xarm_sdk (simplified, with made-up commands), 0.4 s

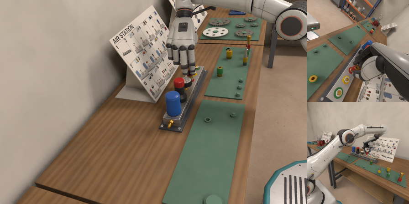R 665 -72 91, 0 0 -100, -16 99 0, 19, tips 21 45 177, 34 86 178, 9 86 179, -14 57 94, -30 55 84. Base. Camera 396 801 598, 38 -72 -58, -92 -37 -13
arm.set_servo_cartesian([665.0, -72.2, 91.1, -179.9, 0.1, -170.9])
arm.set_gripper_position(121)
arm.move_thumb(21.1, 45.3, 177.4)
arm.move_index(34.1, 86.1, 178.4)
arm.move_middle(9.1, 86.0, 178.6)
arm.move_ring(-13.9, 57.0, 93.6)
arm.move_little(-30.5, 55.4, 84.1)
base.move(0.0, 0.0, 0.0)

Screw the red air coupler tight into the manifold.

arm.set_servo_cartesian([664.8, -72.6, 89.7, -179.9, -0.3, -187.6])
arm.set_gripper_position(11)
arm.move_thumb(23.2, 61.0, 172.1)
arm.move_index(31.9, 77.5, 175.9)
arm.move_middle(9.0, 79.6, 175.0)
arm.move_ring(-13.9, 57.0, 87.5)
arm.move_little(-29.0, 56.7, 78.1)
base.move(-0.1, -0.2, 0.0)
